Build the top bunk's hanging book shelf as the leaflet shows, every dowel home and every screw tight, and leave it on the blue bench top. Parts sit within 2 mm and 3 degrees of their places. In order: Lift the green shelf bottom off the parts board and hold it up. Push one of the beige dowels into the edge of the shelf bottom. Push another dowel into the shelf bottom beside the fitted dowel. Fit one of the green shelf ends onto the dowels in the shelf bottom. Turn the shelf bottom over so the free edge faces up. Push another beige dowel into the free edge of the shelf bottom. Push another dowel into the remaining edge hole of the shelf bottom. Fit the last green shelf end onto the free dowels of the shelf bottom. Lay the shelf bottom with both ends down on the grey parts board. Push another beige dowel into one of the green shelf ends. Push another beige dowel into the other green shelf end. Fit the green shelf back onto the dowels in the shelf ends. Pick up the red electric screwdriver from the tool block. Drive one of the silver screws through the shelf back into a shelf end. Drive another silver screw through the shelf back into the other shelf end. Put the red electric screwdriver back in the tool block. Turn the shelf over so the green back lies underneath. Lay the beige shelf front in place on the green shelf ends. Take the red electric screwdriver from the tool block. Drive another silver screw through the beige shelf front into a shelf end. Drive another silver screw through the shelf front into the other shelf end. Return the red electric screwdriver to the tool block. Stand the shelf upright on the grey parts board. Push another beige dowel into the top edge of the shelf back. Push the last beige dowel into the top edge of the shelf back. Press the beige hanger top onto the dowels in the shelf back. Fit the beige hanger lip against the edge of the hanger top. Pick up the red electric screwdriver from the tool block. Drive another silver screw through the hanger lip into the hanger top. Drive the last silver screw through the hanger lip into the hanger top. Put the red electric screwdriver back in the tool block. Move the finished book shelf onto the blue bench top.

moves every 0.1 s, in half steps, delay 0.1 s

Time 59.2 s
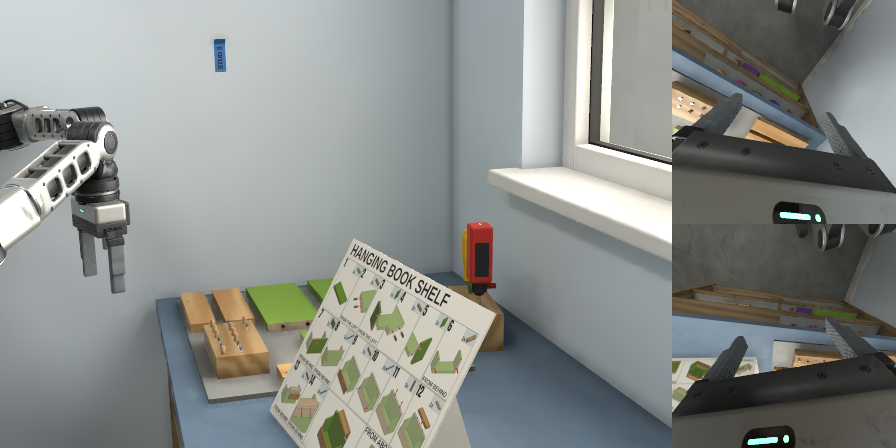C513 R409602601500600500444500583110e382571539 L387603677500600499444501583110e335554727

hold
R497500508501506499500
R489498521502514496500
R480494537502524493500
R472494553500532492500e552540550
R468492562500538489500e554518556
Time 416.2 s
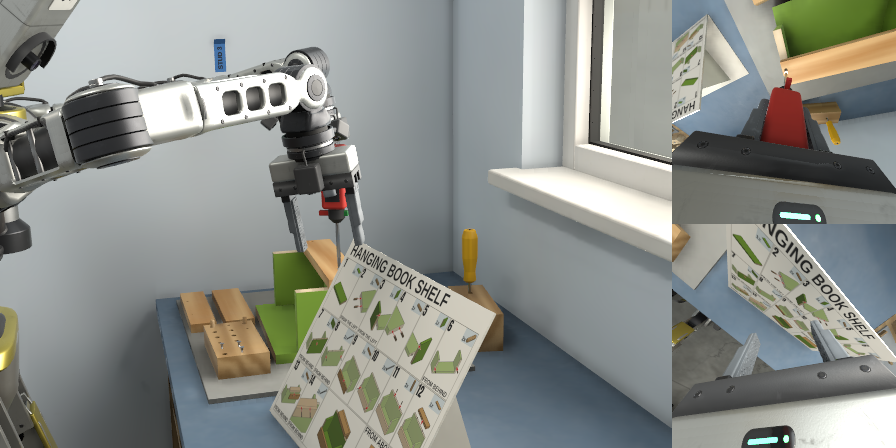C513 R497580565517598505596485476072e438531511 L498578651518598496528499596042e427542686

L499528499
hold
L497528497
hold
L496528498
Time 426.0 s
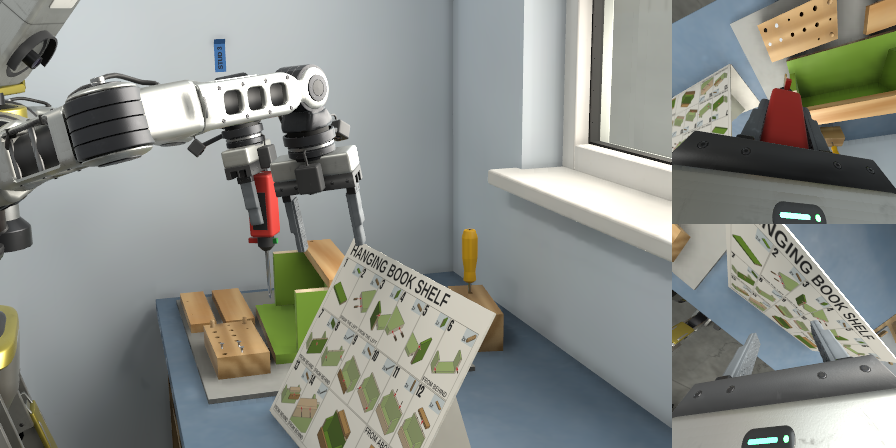C513 R498580565517598505596485476072e438530511 L462590642517598495529500596042e419553706

L406544478
L433544483
L464540490e496516504
L486526497
hold
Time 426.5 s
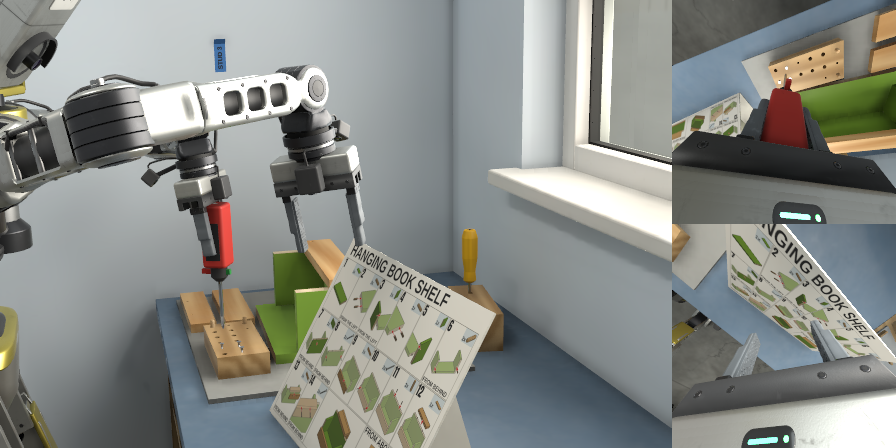C513 R498581565517598505596485475072e438531511 L447600639516599495528500596042e416559708

hold
hold
hold
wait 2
L500512500
L497524500501500501500
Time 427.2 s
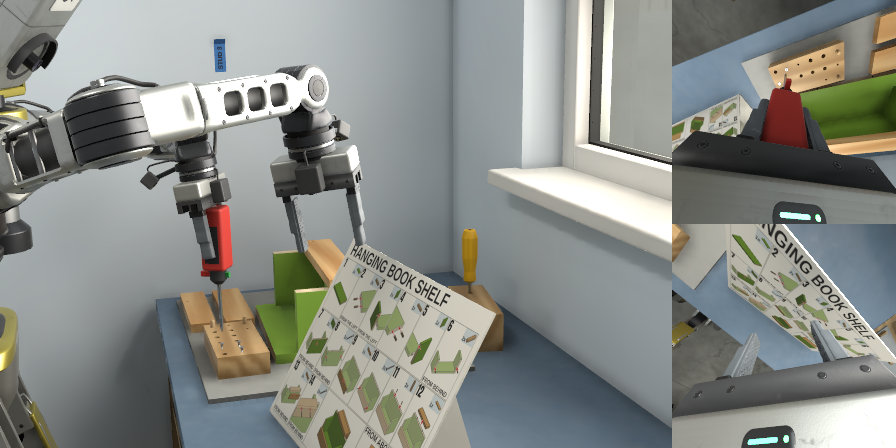C513 R498580565517598505596485476072e438531511 L447602639516599495529500596042e416560709

L496526501
L499518501
L500514500
L500512500
L497514500
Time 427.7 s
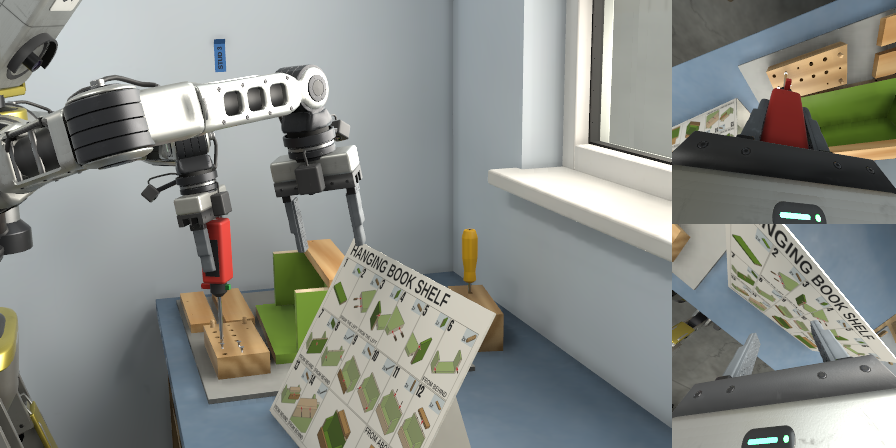C513 R498580565517598505596485476072e438531511 L447606639516599496528500596042e416562709

L499520501
hold
hold
hold
hold
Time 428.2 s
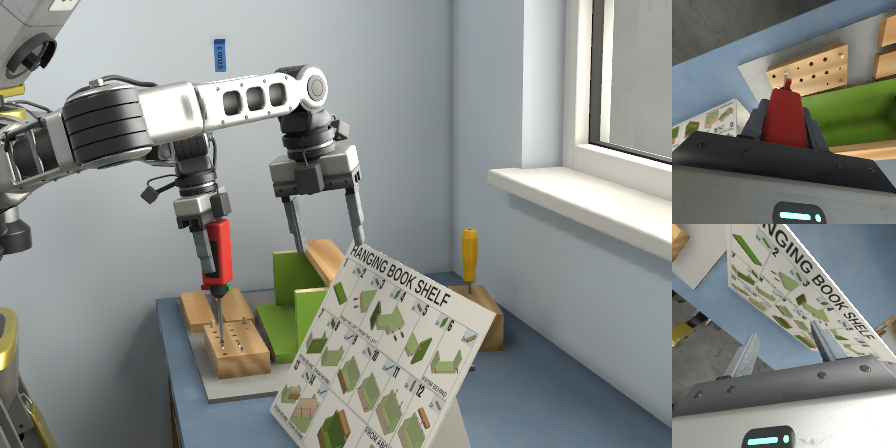C513 R498580565517598505596485476072e438531511 L447607639516599496528499596042e415563709

hold
hold
L500506500
L500494500
L499482501
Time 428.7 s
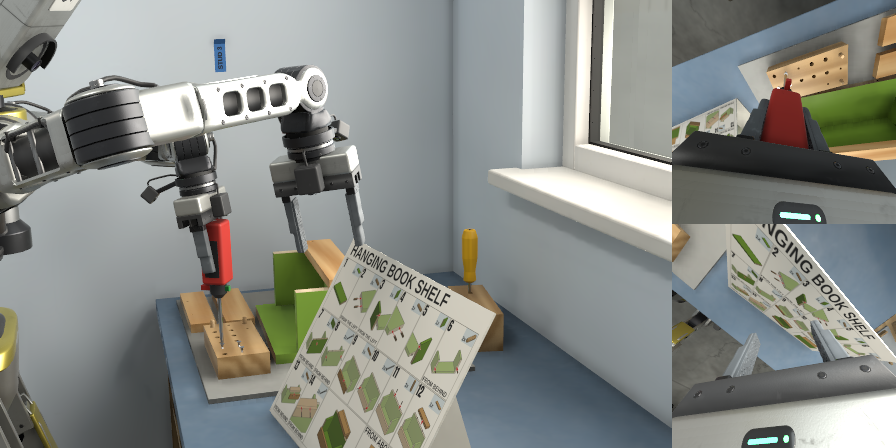C513 R498581565517598505596485475072e438531511 L447607639515599496528500596042e416563709

L499470499
L499460499
L501454499
L501454499
L500458500
